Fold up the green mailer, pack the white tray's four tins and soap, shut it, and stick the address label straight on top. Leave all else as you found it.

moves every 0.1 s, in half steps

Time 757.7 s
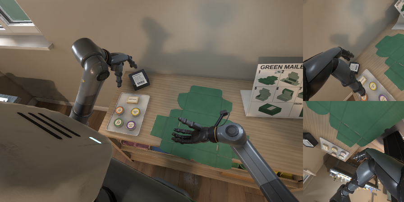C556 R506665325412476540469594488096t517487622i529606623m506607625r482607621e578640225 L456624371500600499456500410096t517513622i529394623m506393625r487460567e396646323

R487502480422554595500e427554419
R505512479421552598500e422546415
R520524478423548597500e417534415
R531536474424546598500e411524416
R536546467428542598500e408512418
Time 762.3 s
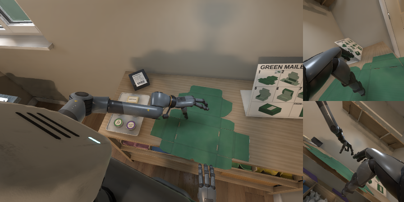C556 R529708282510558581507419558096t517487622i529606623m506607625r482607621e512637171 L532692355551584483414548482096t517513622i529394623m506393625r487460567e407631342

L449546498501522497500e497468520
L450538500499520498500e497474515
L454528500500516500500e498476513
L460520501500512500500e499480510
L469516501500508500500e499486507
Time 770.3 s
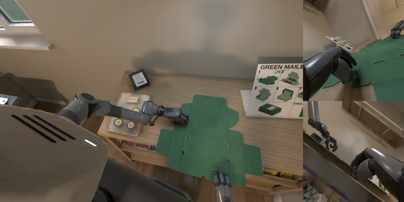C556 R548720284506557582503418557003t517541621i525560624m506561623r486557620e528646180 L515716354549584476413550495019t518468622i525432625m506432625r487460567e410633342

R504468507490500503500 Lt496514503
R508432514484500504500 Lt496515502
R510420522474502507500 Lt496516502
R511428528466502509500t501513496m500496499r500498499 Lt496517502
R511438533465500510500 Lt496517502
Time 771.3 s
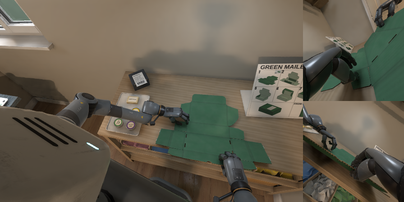C556 R551692296495591542512459590000t516540622i524555622m506556622r487555619e537634171 L516716354550584476414550495022t517471623i525432625m506432625r487460567e410632342

R512464555463500511500 Lt497521502
R512468560463500511500 Lt497522502
R512470564463500511500 Lt497522502
R512476568463500511500t504519492i499492497 Lt497523502
R512480573463500511500
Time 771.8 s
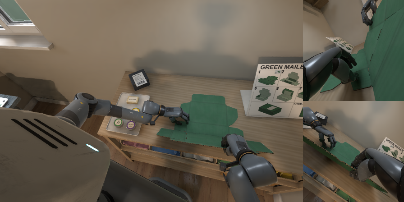C556 R555682308487599509515493599000t516539623i524553622m506555622r487554618e563639191 L516715354550584477414550495024t516472623i525432625m506432625r487460567e410632342

R515484578461500512500 Lt498523501
R517490586461500512500t505520492i500495498m500499500
R518496592461498512500 Lt499524501
R519504599464498513500t504521492i500495499m500499500r500502502 Lt499524501
R522514604469500510500 L496524500
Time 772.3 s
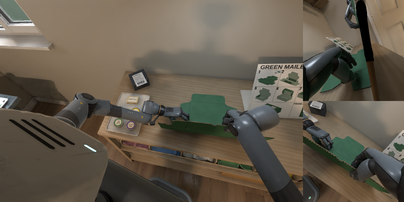C556 R559676327478594475513528595000t516538623i524552621m506554622r487554619e579639229 L516715354550583477414550495024t516472624i525432625m506432625r487460567e410632342

R524522603481500506500 L497524499t499525501
R523524592t503522492i500494498r500499500 Lt499524500
R514524556
hold
hold
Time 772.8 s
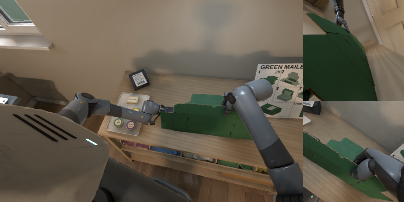C556 R563677345476592467512536592000t517541623i524555623m506555622r487555620e578638250 L516715355550583476414550495026t518474623i525432625m506432625r487460567e410632342

R503516501t503518492i499491496m500497499r500498499
R504516503498500501500
L488514502t498523501
R504514507 L466488516
R504510507 L443464529
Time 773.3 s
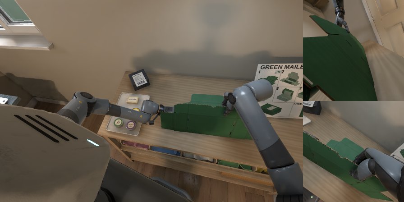C556 R563677346476591468512536592000t517541623i524555622m506555622r487554620e578638250 L513714355549584476413549495035t517483624i525432625m506432625r487460567e407630343

R504510503 L430454534t498513500
R505512504 L426448531t500490500
R508516519 L426448527t501481500
R512522530 L428446523t502482499
R513528536 L432442521t501489499
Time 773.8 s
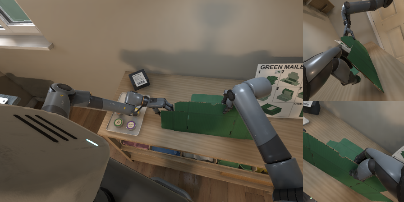C556 R564679350476591467512536592000t517541622i524555623m506555623r487554620e577637254 L493700363549584477413550494031t516479624i525432625m506432625r487460567e391615343

R513530536 L435436519
R511530533 L439430513
R507522512504500498500 L451438506e464442488
R495494471512500496500 L476468502e487466498
R485478431516502496500 Le502488504
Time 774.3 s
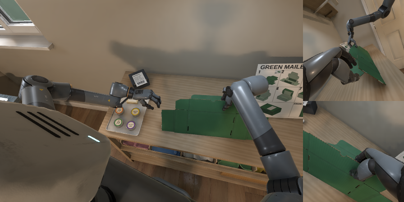C556 R566681354477593470513533593000t517541622i524556623m506555623r487555620e576638255 L479684366550584476413550494026t517475624i525432625m506432625r487460567e380600340

R478478414518502495500
R477484412516500496500t502517493m500497499r500497498
R477494412514498497500
R477504412512500498500
R477512412516502496500 L498502501
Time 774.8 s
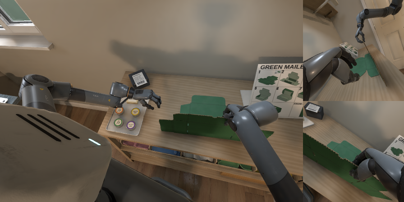C556 R560676330481597485514518597000t517541623i524555622m506555623r487554619e578640225 L479684366550584476413550494026t517475624i525432625m506432625r487460567e381600341

R477522412518504495500i500492497r500498499e462504375
R476534410520504496500e446498372
R476544415522502495500
R477554419521500493500
R478562426521500493500
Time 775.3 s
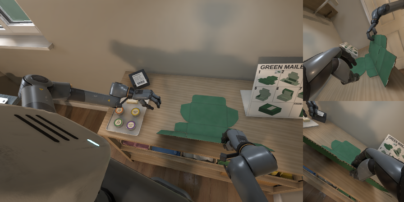C556 R554683307486599507517496598000t517540623i524554622m506556623r487555619e564638191 L479684366550583476413550494026t517475624i525432625m506432625r487460567e381600341

R480570429521500493500
R481578435523500492500
R484584445527500490500
R486586453527500490500 L501500502
R487582464525498491500
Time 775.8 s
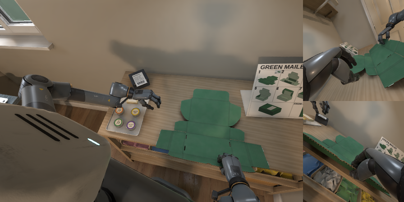C556 R550701293494594532516469594000t517540623i524555622m506556623r487555619e537635172 L479684366550584476413550494026t517475624i525432625m506432625r487460567e381600341

R490574473521498493500
R493564483516500496500
R494550489510500497500
R496526493t502519492i500492498
hold
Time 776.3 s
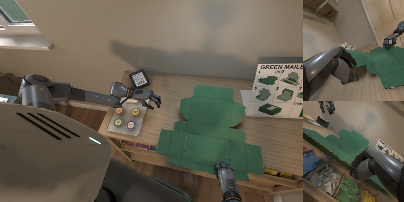C556 R549714289497589546514455588000t517540623i524555623m506556623r487554619e528639173 L479684366549584476413550494026t517475624i525432625m506432625r487460567e381600341

R500504500
R500504500
L508500493498498505500t500504500i500495500m500495500
L523502479493488517500t500510500i501490500m500489500
L537502468491480525500t500515500i501485500m500485500
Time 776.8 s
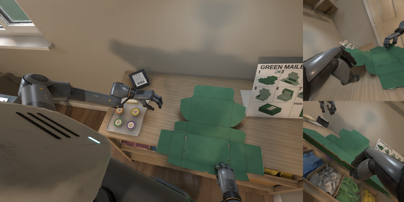C556 R549715289497589546514455588000t517540623i524555623m506556623r487554619e528639173 L481685364545586476411544490035t517479624i526427625m506427625r487460567e381599341

L544500463490480528500t500517500i502483500m500483500
L545498462491480530500t500518500i502483500m500483500
L545500462491478530500t500518500i502484500m500483500
L547502461490478528500t500518498i502484499m500483500
L549502460490480528500m500488500
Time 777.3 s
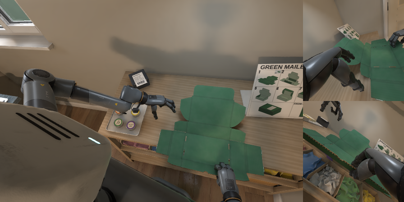C556 R549715289497589546514455588000t517540623i524555623m506556623r487554619e528639173 L493685354526593474407517468091t516507624i529399625m506400625r487460567e385596344

L548502458490480528500i501494498
L548504458489478531500i500498499
L550506457489480531500i500499500
L552506458490480528500e580496530
L551506456490480528500
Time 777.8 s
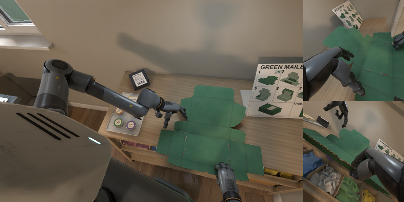C556 R549715289497589546514455588000t517540623i524555623m506556623r487554619e528639173 L505687342505594467415487450096t516513622i529393623m506393625r487460567e403595353

L553508455491480530500
L552510453491480530500
L554512453491480530500
L555512450491480530500e608502498
L555514445491480530500
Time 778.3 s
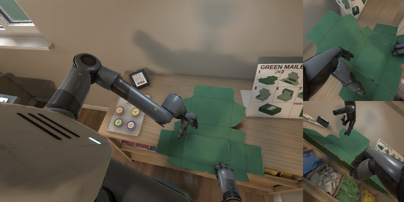C556 R549715289497589546514455588000t517540623i524555623m506556623r487554619e528639173 L519690329486589457434459437096t516513622i529394623m506393625r487460567e430596356

L551510443490480528500
L546498438490480528500
L540502440490482528500
L530528450493484524500
L520550466494488519500e554532469
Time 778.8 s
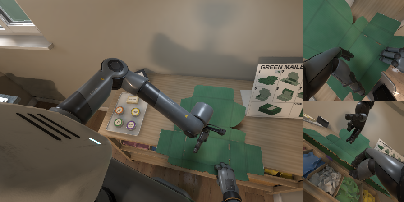C556 R549715289497589546514455588000t517540623i524555623m506556623r487554619e528639173 L530693313472579445460439432096t516513622i529394623m506393625r487460567e454601349

L508556486e535530476
L502550499
L499544503
L499538503
L501534502
